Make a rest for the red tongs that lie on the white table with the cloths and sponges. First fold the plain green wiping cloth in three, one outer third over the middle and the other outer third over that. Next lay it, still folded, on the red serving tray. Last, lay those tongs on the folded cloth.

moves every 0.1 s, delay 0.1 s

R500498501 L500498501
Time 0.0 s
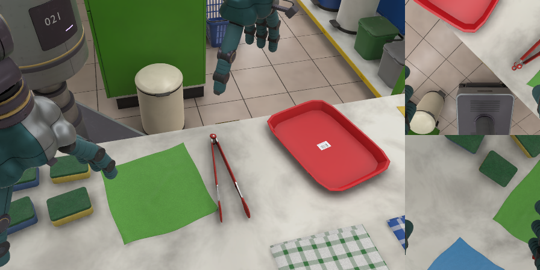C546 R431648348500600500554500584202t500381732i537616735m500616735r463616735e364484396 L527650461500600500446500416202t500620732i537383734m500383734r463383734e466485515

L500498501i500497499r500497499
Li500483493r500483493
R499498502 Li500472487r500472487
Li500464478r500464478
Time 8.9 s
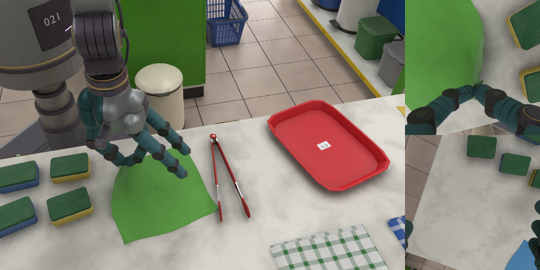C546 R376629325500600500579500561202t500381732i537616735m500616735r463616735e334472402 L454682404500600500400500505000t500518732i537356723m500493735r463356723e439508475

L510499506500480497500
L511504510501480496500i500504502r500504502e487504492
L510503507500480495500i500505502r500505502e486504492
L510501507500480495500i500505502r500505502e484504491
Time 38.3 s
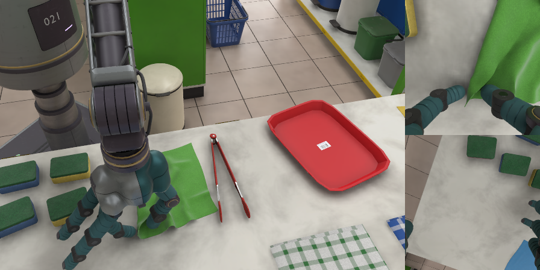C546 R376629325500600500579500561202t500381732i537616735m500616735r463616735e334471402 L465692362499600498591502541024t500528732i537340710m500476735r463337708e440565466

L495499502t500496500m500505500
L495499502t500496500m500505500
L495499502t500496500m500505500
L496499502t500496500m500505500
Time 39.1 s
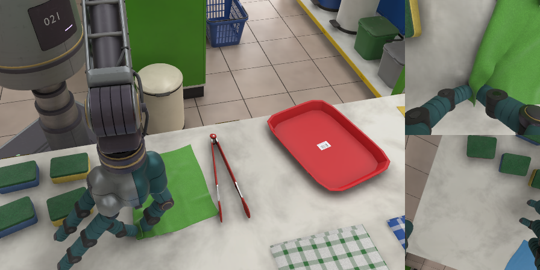C546 R376629325500600500579500561202t500381732i537616735m500616735r463616735e334471402 L464692362499600498591502541002t500518732i537340710m500488735r463336707e440565466

Lt500495500m500505500
Lt500499500m500506500
Lt500490496i500498498m500515493r500502502
L498500503t500480491i500503502m500530485r500507506
Lt500472487i500507506m500540477r500512510
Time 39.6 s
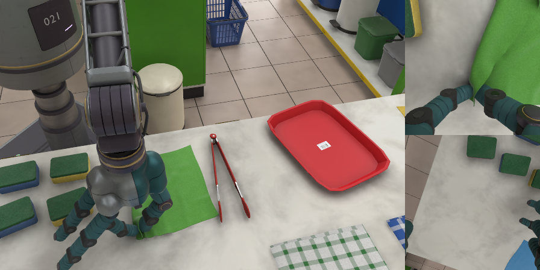C546 R376629325500600500579500561202t500381732i537616735m500616735r463616735e334471402 L464691362498600498591502541000t500517733i537341712m500489736r463337708e440565466

Li500509507r500511509
Lt500473487i500507505r500510508
Li500507505r500510507
L499498503i500506504r500509506
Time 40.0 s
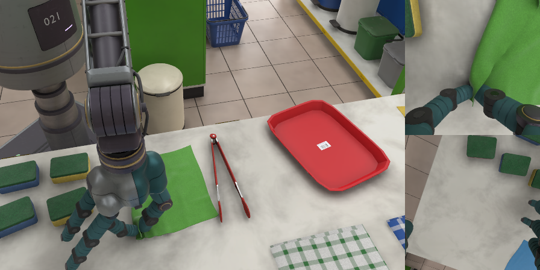C546 R376629325500600500579500561202t500381732i537616735m500616735r463616735e334471402 L464691362498600498591502541000t500516732i537353721m500490736r463350719e440565466

L501493504i500506504r500506504
L503488504r500507504
L506484505501500500500i500504502r500507504
L508485505501500501500
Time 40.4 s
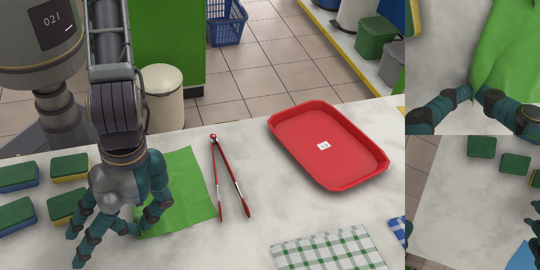C546 R376629325500600500579500561202t500381732i537616735m500616735r463616735e334471402 L465689362499600498591502541000t500516732i537359725m500490736r463361726e441563466

L510488505i500503502r500506503
L512490506i500505503
L512493507r500505502
L513494507499499499500i500501500r500505502
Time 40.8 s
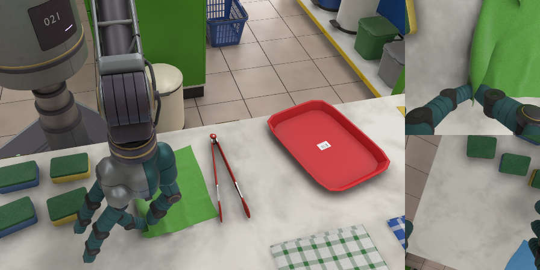C546 R376629325500600500579500561202t500381732i537616735m500616735r463616735e334471402 L469685363497600499591503541000t500516732i537365728m500490736r463368729e442563466

L513497507i500501500r500505502
L514498507i500502501r500505502
L512500508499500500500i500504502r500504502
L512502507i500504502
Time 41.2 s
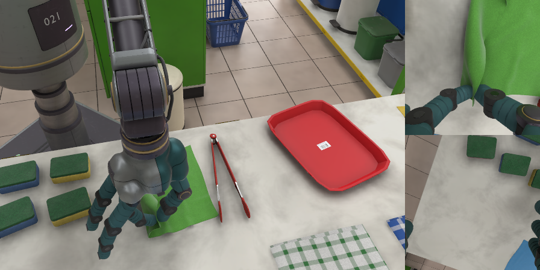C546 R376629325500600500579500561202t500381732i537616735m500616735r463616735e334471402 L475685365498600499591502541000t500516732i537367729m500490736r463374731e445562468

L512503507
L511506508499500500500i500503501
L510507508
L509505506498500499500i500503501
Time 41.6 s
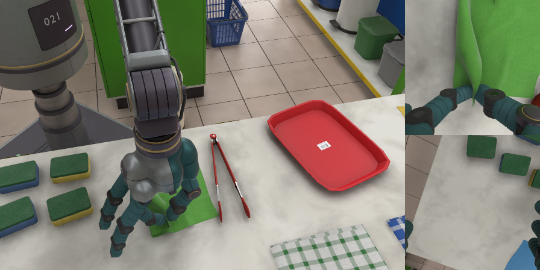C546 R376629325500600500579500561202t500381732i537616735m500616735r463616735e334471402 L480688367498600497591503542000t500516732i537372731m500490736r463376732e447564470

L504502505i500503501
Li500503501
hold
L499498502
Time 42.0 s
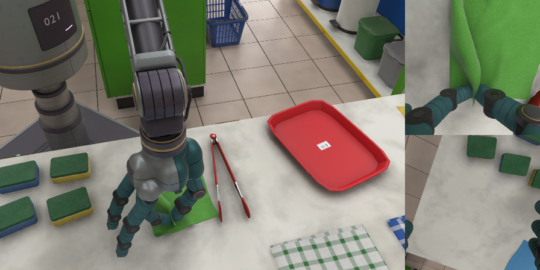C546 R376629325500600500579500561202t500381732i537616735m500616735r463616735e334471402 L482689367499600496591503541000t500516732i537375732m500490736r463376732e450563471

L499498502
hold
hold
hold
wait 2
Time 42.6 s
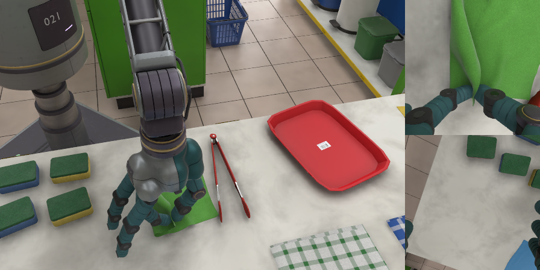C546 R376629325500600500579500561202t500381732i537616735m500616735r463616735e334471402 L482689367499600496591503541000t500516732i537376732m500490736r463376732e450563471

hold
L501494501
L504490499499500500500
L506487498498500500500
L506488498498500500500
L505491497497500500500
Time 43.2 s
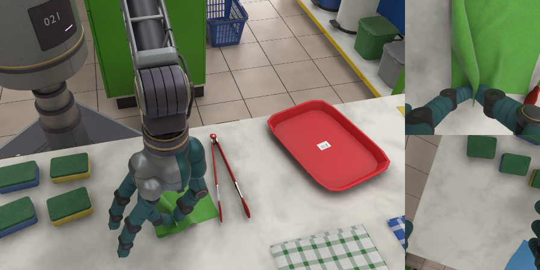C546 R376629325500600500579500561202t500381732i537616735m500616735r463616735e334471402 L484687366499600495591503541000t500516732i537376732m500490736r463376732e450563471

L505494495497500499500
L505498494496500499500
L502501494496500499500
L499505499
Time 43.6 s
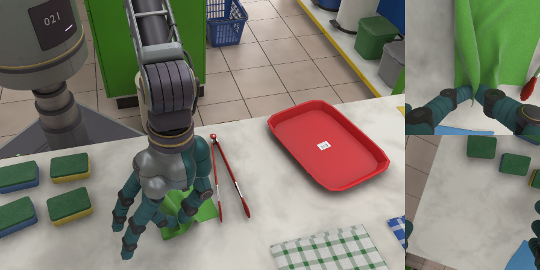C546 R376629325500600500579500561202t500381732i537616735m500616735r463616735e334471402 L486685363499600491591504541000t500516732i537376732m500490736r463376732e450563471

L495507502
L495504503
hold
hold
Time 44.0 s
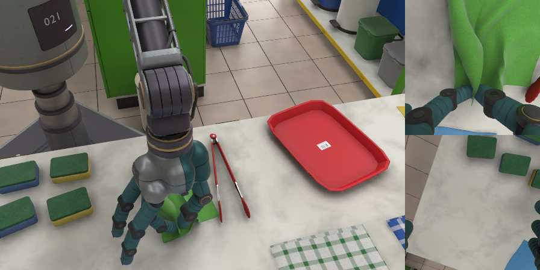C546 R376629325500600500579500561202t500381732i537616735m500616735r463616735e334471402 L485688362500599489591505541000t500516732i537376732m500490736r463376732e450564471

hold
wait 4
L499498503
L499503503499500501500
L499507503498500502500
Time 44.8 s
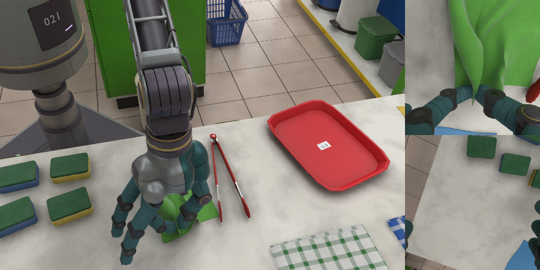C546 R376629325500600500579500561202t500381732i537616735m500616735r463616735e334471402 L485688362500599489591505541000t500516732i537376732m500490736r463376732e451563471

L497508505499500502500
L494504506501501502500
L491500507
L489499508502500501500
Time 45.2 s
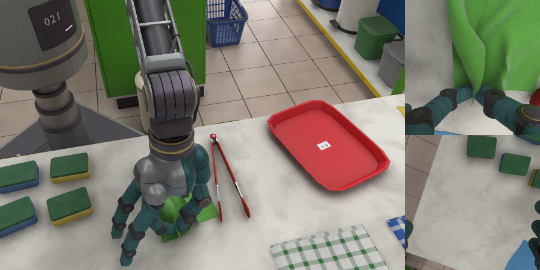C546 R376629325500600500579500561202t500381732i537616735m500616735r463616735e334471402 L484691362497599489591507541000t500516732i537376732m500490736r463376732e451566472

L490499509503500500500
L490499508503500500500
L490499508503500501500
L490499507503500501500
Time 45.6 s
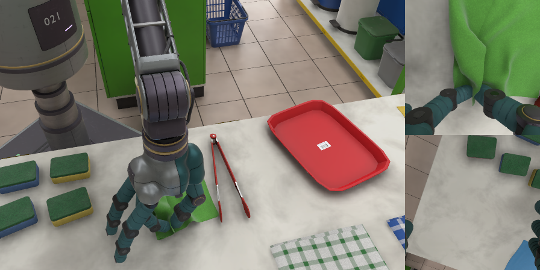C546 R376629325500600500579500561202t500381732i537616735m500616735r463616735e334471402 L481691364497600492591506541000t500516732i537376732m500490736r463376732e450565471

L493499506
hold
hold
hold
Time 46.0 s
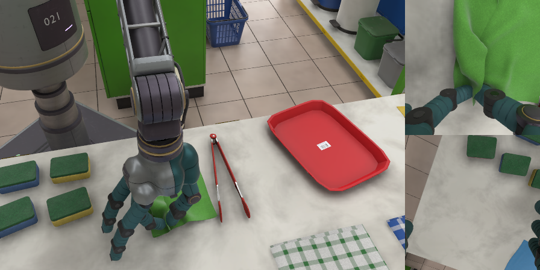C546 R376629325500600500579500561202t500381732i537616735m500616735r463616735e334471402 L479691366496600495591506541000t500516732i537376732m500490736r463376732e449565471

hold
L500497503t500476488i500497499m500537479r500497498
L501495504501499499500t500487493i500483491m500520488r500483491
L502495504t500502498i500472483m500498497r500478488
L502496504500500499500t500509500i500472482m500489499r500472482
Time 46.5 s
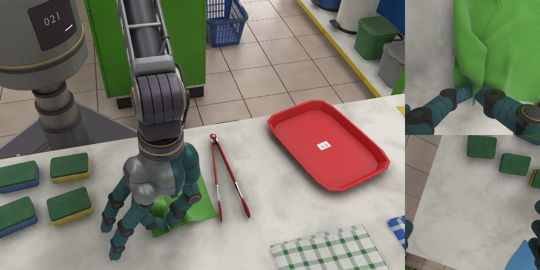C546 R376629325500600500579500561202t500381732i537616735m500616735r463616735e334471402 L479691366496600495591505541000t500516732i537370730m500489735r463370730e448565470

L503497504t500510501i500479485m500488500r500477484
L504497504i500487490r500483487
L508497505i500493494m500497501e500510503
Re502505496 L512497507499500499500t500501500e505509504
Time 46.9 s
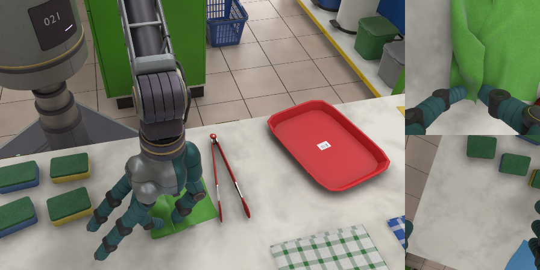C546 R376629325500600500579500561202t500381732i537616735m500616735r463616735e334471402 L481691366497600495591505541018t500524732i537339710m500478734r463338709e449565470

L515498508m500501500e503509505
L515496507t500499500i500499499
L515498508499500499500
L513499508
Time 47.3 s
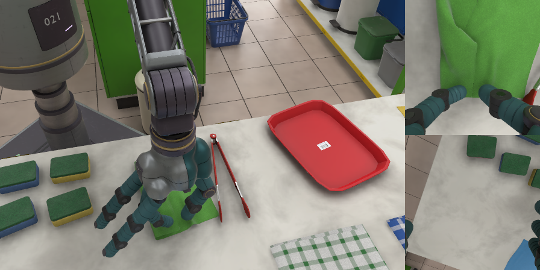C546 R376629325500600500579500561202t500381732i537616735m500616735r463616735e334471402 L487690368498600495591504541019t500525732i537336707m500478735r463337708e452566472

L513493507
L509490507
L505485505
L502483505501500501500
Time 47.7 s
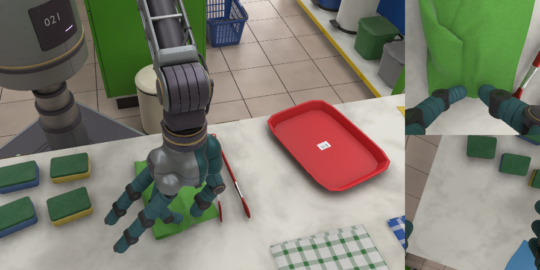C546 R376629325500600500579500561202t500381732i537616735m500616735r463616735e334471402 L492689370499600494591504541018t500524732i537336706m500478735r463337708e455564474

L500481504
L499483504
L499488504501499500500
hold
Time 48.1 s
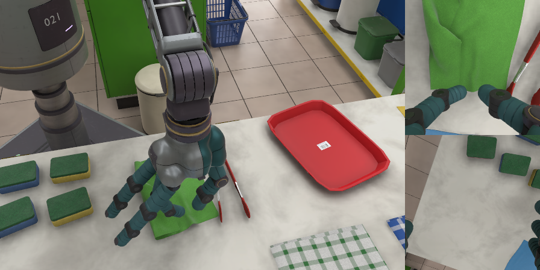C546 R376629325500600500579500561202t500381732i537616735m500616735r463616735e334471402 L493683370498600494591504541018t500524732i537336706m500478735r463337708e456560475

hold
hold
hold
L490496505500491500500
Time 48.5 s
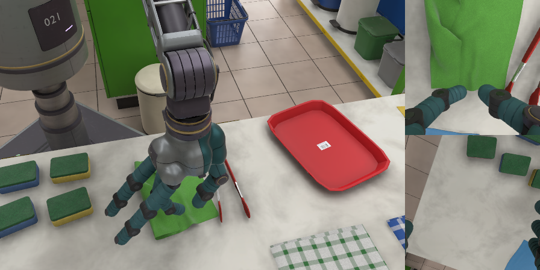C546 R376629325500600500579500561202t500381732i537616735m500616735r463616735e334471402 L493682371498600495591504541018t500524732i537336706m500478735r463337708e456560475

L480495509501481501500
L472493511501473501500
L470493512502471501500
L471493510502473501500
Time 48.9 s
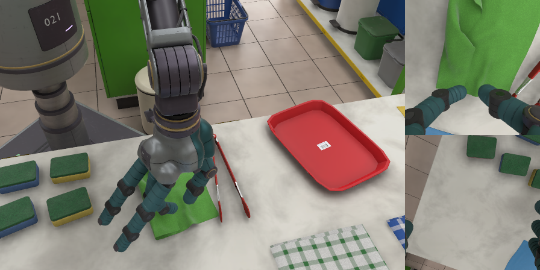C546 R376629325500600500579500561202t500381732i537616735m500616735r463616735e334471402 L487682373498600496579504561018t500524732i537336706m500478734r463337708e459551476

L476494509502477502500
L486495506501486502500
hold
hold
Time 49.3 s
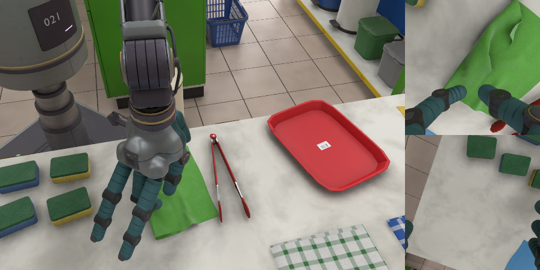C546 R376629325500600500579500561202t500381732i537616735m500616735r463616735e334472402 L477680376499600496555503584018t500524732i537336706m500478734r463337708e458541477

hold
hold
L499498502
hold
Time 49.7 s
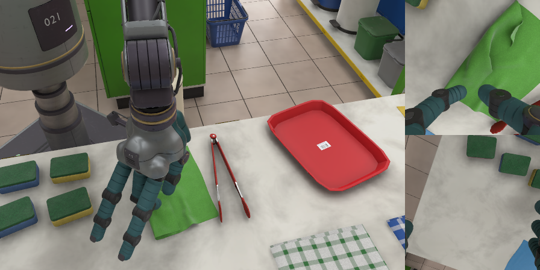C546 R376629325500600500579500561202t500381732i537616735m500616735r463616735e334471402 L477680376498600497555504583018t500524732i537336706m500478734r463337708e458542477

L499499501
hold
hold
hold
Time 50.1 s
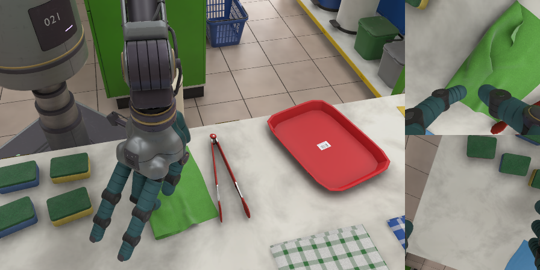C546 R376629325500600500579500561202t500381732i537616735m500616735r463616735e334471402 L477680375498600497555504583018t500524732i537336706m500478734r463337708e458542476

L497497511500502500500e506500504
L493497521500503500500
L490497532499504501500
L488496537499505501500
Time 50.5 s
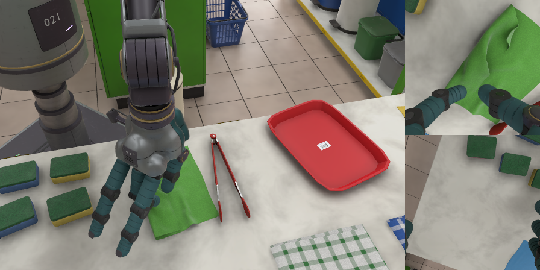C546 R376629325500600500579500561202t500381732i537616735m500616735r463616735e334472402 L476680379498600497557503582018t500524732i537336706m500478734r463337708e460539479

L487496541499506502500
L487496541500506502500
L488497541501506502500
L488497538501506502500
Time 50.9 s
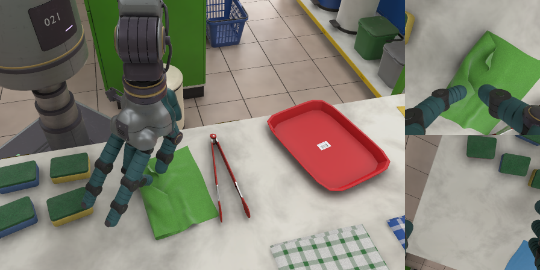C546 R376629325500600500579500561202t500381732i537616735m500616735r463616735e334472402 L471680394498600495563506577018t500524732i537336706m500478734r463337708e467525488

L490497532501505502500
L492497525501504502500
L495498515
hold
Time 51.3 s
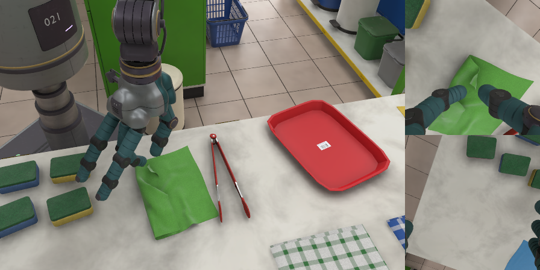C546 R376629325500600500579500561202t500381732i537616735m500616735r463616735e334472402 L466679406496600494568507573018t500524732i537336706m500478734r463337708e470516495

hold
hold
hold
hold
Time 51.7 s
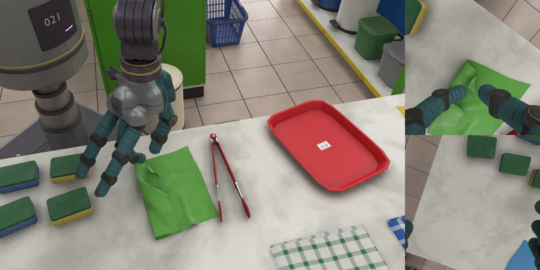C546 R376629325500600500579500561202t500381732i537616735m500616735r463616735e334472402 L466679408495600495569507572018t500524732i537336706m500478734r463337708e471516495

hold
L500498501
hold
hold
hold
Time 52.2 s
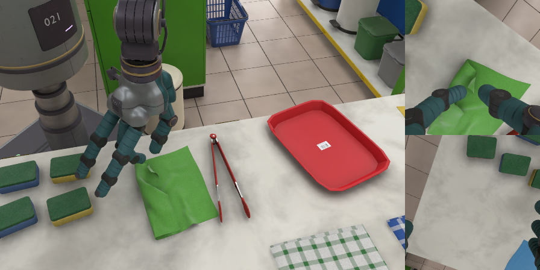C546 R376629325500600500579500561202t500381732i537616735m500616735r463616735e334472402 L466679407495600495569507572018t500524732i537336706m500478734r463337708e471517495

L501504497499498500500t500503500m500498500
L501511494499496500500
L501517494499496500500m500498500
L501517496499497500500
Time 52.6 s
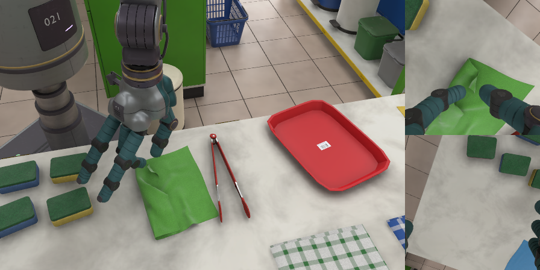C546 R376629325500600500579500561202t500381732i537616735m500616735r463616735e334472402 L466682406495600495566507575022t500527732i537336706m500476735r463337708e471519494

L500515499
L500511500
L499509502
L500506502
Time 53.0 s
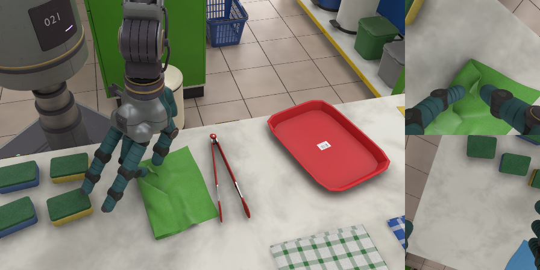C546 R376629325500600500579500561202t500381732i537616735m500616735r463616735e334472402 L467689405495600494565508576023t500527732i537336706m500476735r463337708e470525491

L500503501
hold
hold
L499498502
hold
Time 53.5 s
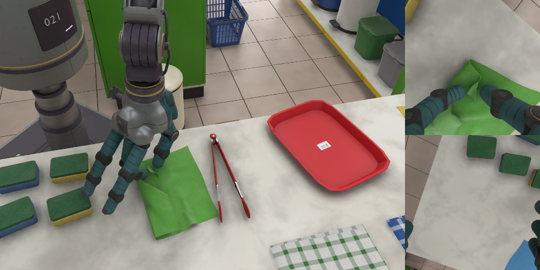C546 R376629325500600500579500561202t500381732i537616735m500616735r463616735e334472402 L467691405495600494565508576023t500527732i537336706m500476735r463337708e470526491

Lt500495500m500505500
L501498502
Lt500495500m500505500
L502498503t500495500m500505500
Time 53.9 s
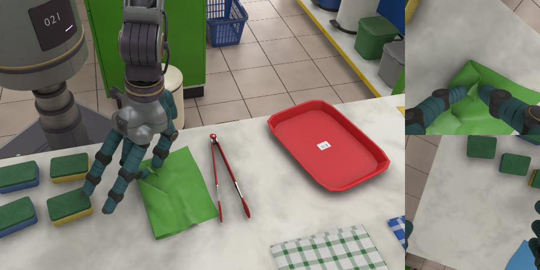C546 R376629325500600500579500561202t500381732i537616735m500616735r463616735e334472402 L467691405495600494565508576017t500524732i537336706m500479735r463337708e470525491

L501498503t500495500m500505500
L502498504t500495500m500505500
Lt500495500m500505500
Lt500495500m500505500
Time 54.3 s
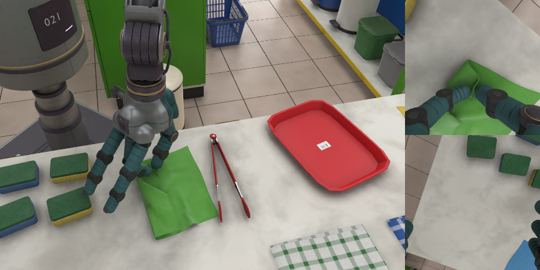C546 R376629325500600500579500561202t500381732i537616735m500616735r463616735e334472402 L467691405495600494565508576005t500518732i537336706m500485735r463337708e471525492

Lt500495500m500505500
Lt500494500m500506500
Lt500497499m500503499
Lt500488495i500504504m500517493r500501501
Lt500479490i500509508m500531484r500506505
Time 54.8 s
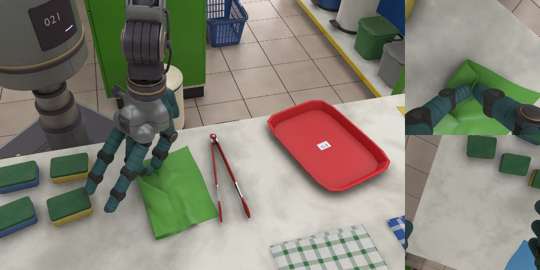C546 R376629325500600500579500561202t500381732i537616735m500616735r463616735e334472402 L468691406495600494565508576000t500515733i537336706m500487736r463337708e471525492

Lt500472486i500510508m500541477r500511509
Li500510508r500511509
Li500510508r500510508
L500498502500499500500i500510507r500510507
